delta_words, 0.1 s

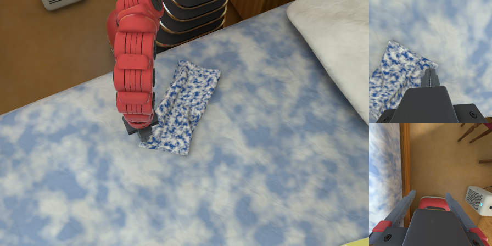R -587 837 712, 0 100 0, -43 0 90, 80. L -94 967 373, 0 100 1, -92 0 -40, 2. Camera 1617, 2 92 40, 100 -2 0

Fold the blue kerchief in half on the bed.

R right 0 L left 4 down 4 tipaway 0 open 2
